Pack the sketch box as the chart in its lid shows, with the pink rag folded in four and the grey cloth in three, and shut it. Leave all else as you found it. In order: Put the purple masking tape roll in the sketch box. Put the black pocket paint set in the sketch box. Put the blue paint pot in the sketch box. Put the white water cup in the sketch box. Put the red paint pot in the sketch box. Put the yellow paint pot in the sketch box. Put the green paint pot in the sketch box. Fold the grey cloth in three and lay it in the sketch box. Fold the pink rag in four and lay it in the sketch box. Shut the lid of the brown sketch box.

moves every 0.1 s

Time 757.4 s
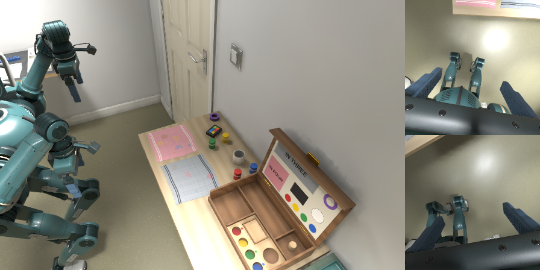C544 R405663373500600500525500403110e363643320 L386636450499600500526500403110e347616503

hold
R500498500 L500498500
R500493500e500493500 L500493500e500493500
R500487500e500486500 L500487500e500486501
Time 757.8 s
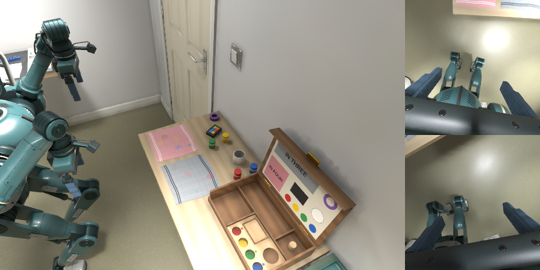C544 R405661373500600500525500403110e363642320 L387634450499600500526500403110e347615503

R500481500e500480500 L499481500e500480500
R500476500e500478501 L500476500e500479498
R500474500e501477502 L500474500e500478496
R500477500e500478501 L500477500e500479498
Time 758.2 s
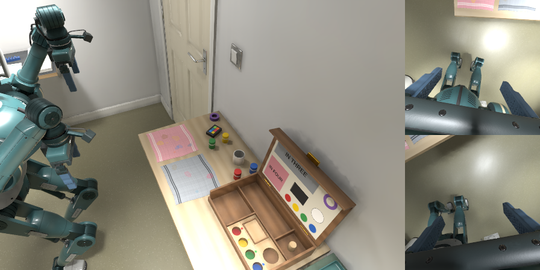C544 R405651373500600500525500403110e363632320 L386624450499600500526500403110e347607502

R500479500e500479500 L500479500e500479500
R500479500e500479500 L500479500e500479500
R500479500e500480500 L500479500e500479500
R500480500e500480500 L500480500e500479500
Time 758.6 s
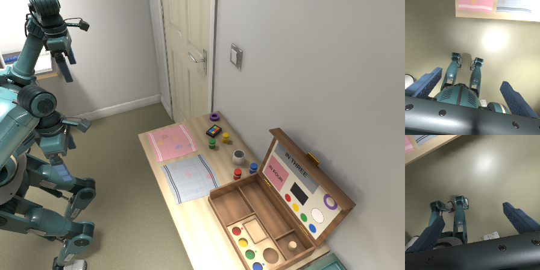C544 R405642373500600500525500403110e363623320 L386614450499600500526500403110e346597502

R500480500e500480500 L500480500e500479500
R500481500e500480500 L500480500e500480500
R500480500e500480500 L500480500e500480500
R500480500e500480500 L500480500e501480500
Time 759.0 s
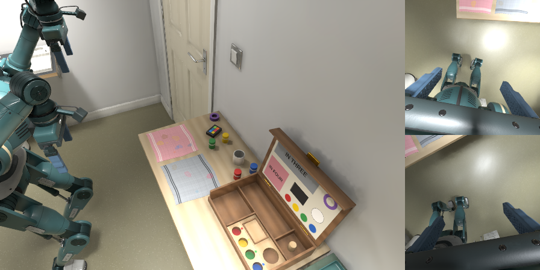C544 R405633373500600500525500403110e363615320 L386606450499600500526500403110e346589502

R500480500e500479500 L500480500e501480500
R500481500e500480499 L500481500e501480501
R500485500e500482498 L500485500e501480504
R500491500e500488498 L500491500e501486504
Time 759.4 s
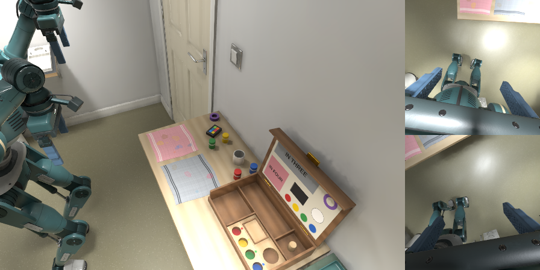C544 R405626373500600500525500403110e363606320 L386598450499600499526500403110e347580503

hold
hold
hold
hold
hold
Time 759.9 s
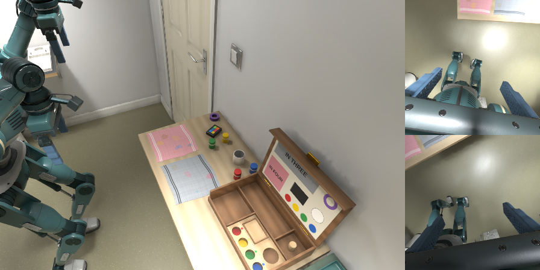C544 R405626373500600500525500403110e363605319 L386598450499600500526500403110e347579503

B505501500
B514502501
B525503501
B535504502
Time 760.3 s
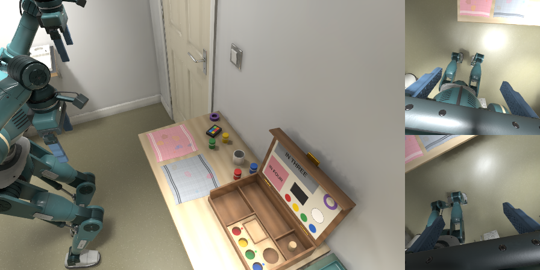C544 R409626375500600500525500403110e369605322 L391598452500600500526500403110e352579505

B545505502
B553506503
B559506503
B564507503
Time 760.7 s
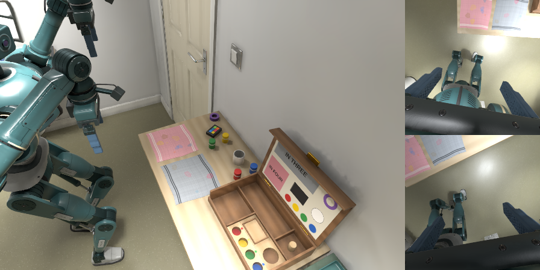C544 R431626384500600500526500403110e390605330 L411598461500600500527500404110e371579513

L501500500 B567508503
B568508503
B567508503
B565507503
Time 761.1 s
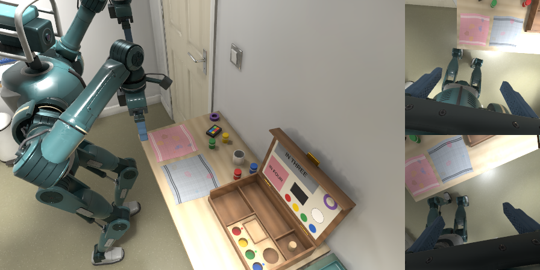C544 R458626395500600500527500404110e418605341 L439598472499600499528500404110e398579524

B560507503
B555506503
B547505502
B539504502
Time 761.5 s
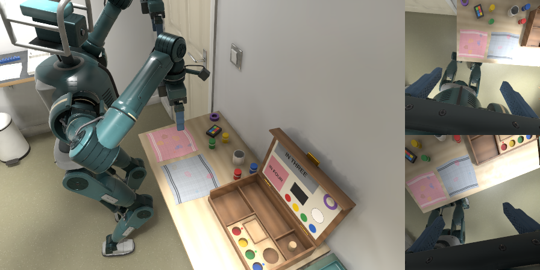C544 R481626405500600500528500404110e441605351 L461598482499600499528500404110e420579534

B529504501
B519503501
B508501500
hold
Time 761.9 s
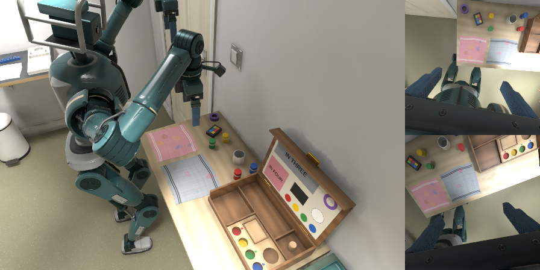C544 R490626409499600500528500404110e450605354 L469598486499600499529500404110e428579537

hold
hold
hold
hold
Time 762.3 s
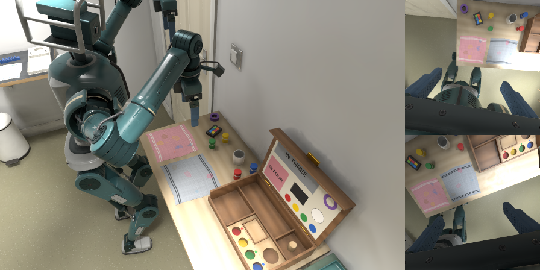C544 R489626409500600500528500404110e449605354 L469598486499600499529500404110e428579537

hold
hold
hold
R502508510500500500463 L496505510500498500500e493498512
R504516520500500499500 L492511520500495500500e484495524
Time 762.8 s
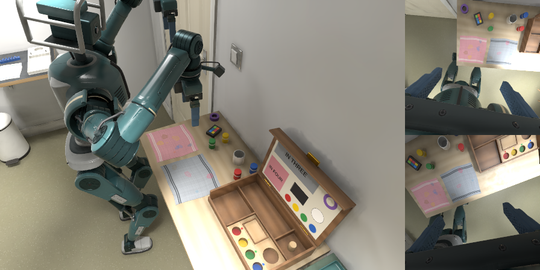C544 R490627410500600500528500404110e450605355 L468599487499600500530500404110e427578539

R505523532500500497500 L490517533500493500500e476493534
R505527540501500496500 L488521540500491500500e475498540
R504530543502500496500 L487522543500490500500e477506544
R504530544502500496500 L486523544500490500500e479511543
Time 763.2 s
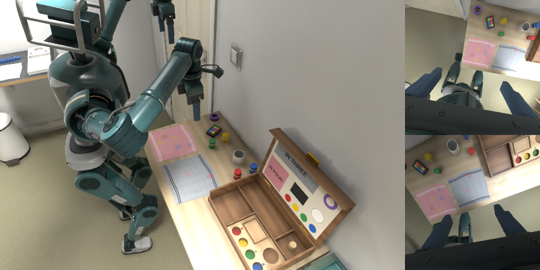C544 R492638426504600501528499404074e455602360 L463607502500600500541500409110e417578555

R505530545502500496500 L486524546500490500500e477514542
R506530546502500496500 L484524547500490500500e475516541
R506530545502500495500 L484523547500490501500e475518538
R506530545502501495500 L485523546500490501500e474520535
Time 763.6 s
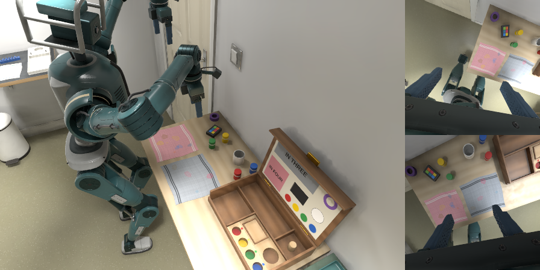C544 R494651445511599503528499404073e463598371 L457618522500600499554499416110e406585573

R506531545502501496500 L485523545500490500500e473522532
R506531545502500496500 L485523545500490500500e473524530
R506530546502500495500 L486522545501490500500e474526527
R505530546502500495500 L487521543501491500500e475526523
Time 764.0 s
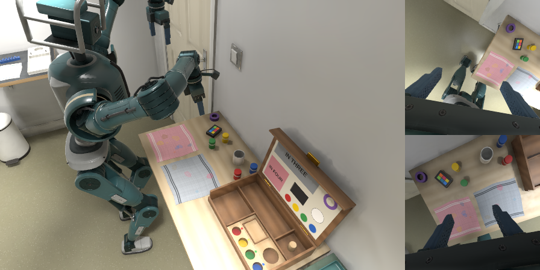C544 R496664464517599504527500404073e472597388 L450628541500600499566499425110e394595586

R505530547501500495500 L489517535500492501500e479522517
R506530547502500496500 L492512525500494500500
R507530545502500496500 L495506513
R508530543502500495500
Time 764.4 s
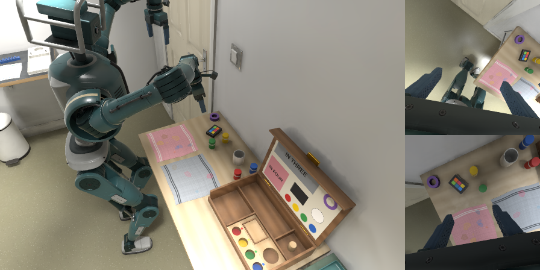C544 R499677483522597506527500404073e479600408 L447633553500600499572499431110e387603592

R508530544502500495500 L500499500
R507530545502500495500
R508530544502500495500e501517547
R509530543502501495500
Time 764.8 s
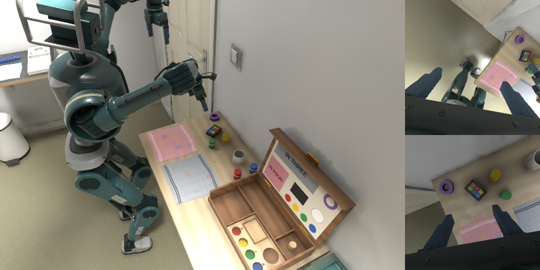C544 R501690502528596508527500404073e481607428 L447633553500600499572499431110e387603592

R509531542501501495500
R508533542501500495500
R509536540502500495500
R511536536502500496500
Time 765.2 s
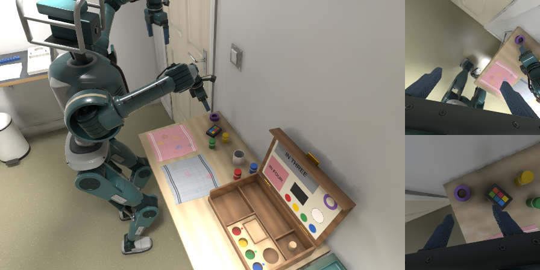C544 R505705519534593509526499403073e479620446 L447633553500600499572499431110e387603592

R511531527501500497500e496541522
R510524516501500498500e499535511
R507514507501500498500e500520504 L500500500
hold
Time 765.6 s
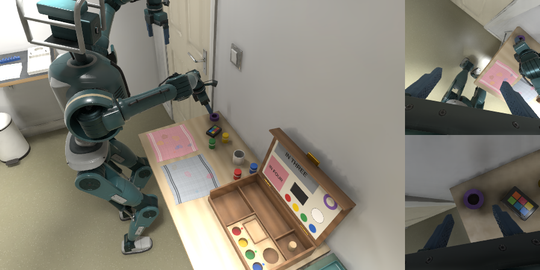C544 R508715527537592510526500403073e478633453 L447633553500600499572499431110e387603592

hold
hold
hold
hold
R506510498
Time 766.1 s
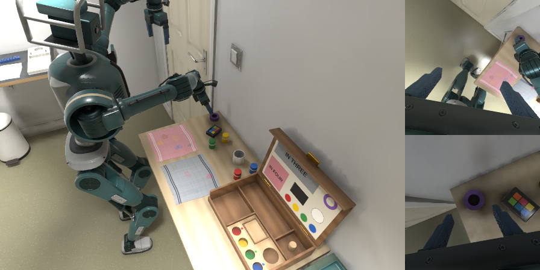C544 R509715527538592510526500404073e478634453 L447633553500600499572499431110e387603592

R511520497
R513528499e499528502
R512530501e497532504
R511529502e494529506
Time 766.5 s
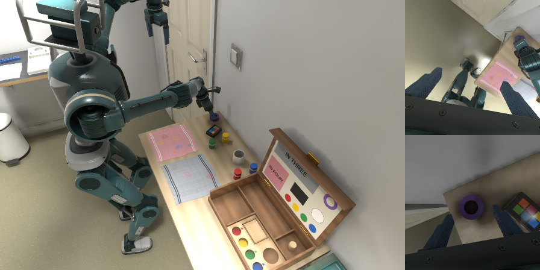C544 R514726527537592510526499403073e477644454 L447633553500600499572499431110e387603592

R509523502500500500500
R505514502
hold
hold
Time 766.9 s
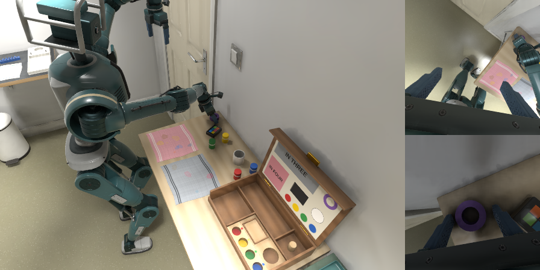C544 R516732528537592510526499403073e475650456 L447633553500600499572499431110e387603592

R500499500500500500464
hold
R500500500
hold
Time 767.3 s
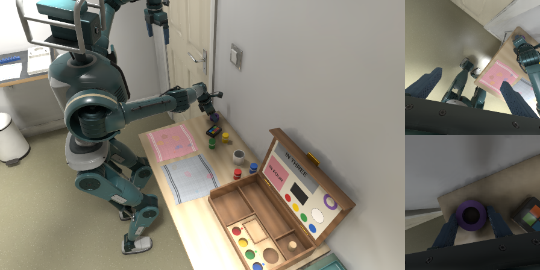C544 R516732528537592510526500403050e475650456 L447633553500600499572499431110e387603592

hold
hold
hold
hold
R498490499
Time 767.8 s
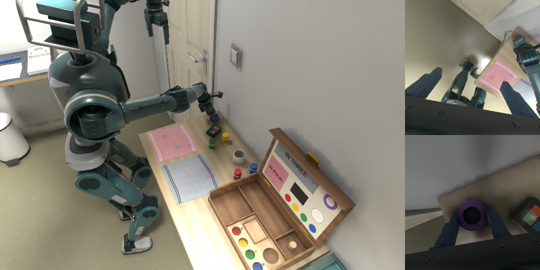C544 R516732527537592510526499403049e475650456 L447633553500600499572499431110e387603592

R493480496
R479474490
R464474484
R456475480
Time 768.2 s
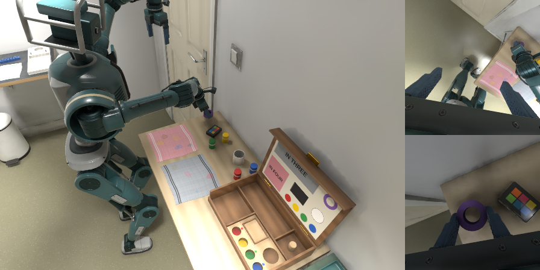C544 R505721523538592510526500404049e480639450 L447633553500600499572499431110e387603592

R453477478
R452478478
R452477478
R454476478
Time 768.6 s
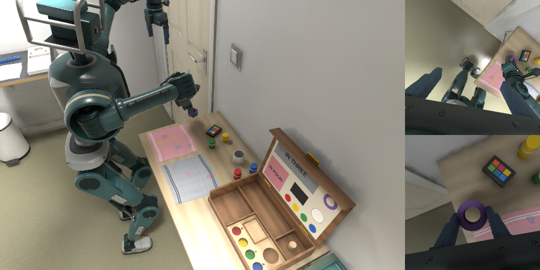C544 R485711513538592510526500404049e482626444 L447633553500600499572499431110e387603592

R459476480
R467480484
R475485489
R486492494
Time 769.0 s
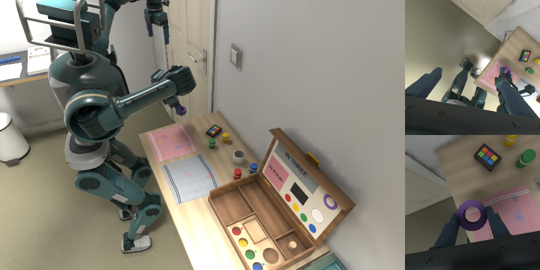C544 R472703507538592510526500403049e481618441 L447633553500600499572499431110e387603592

hold
hold
hold
B500498500
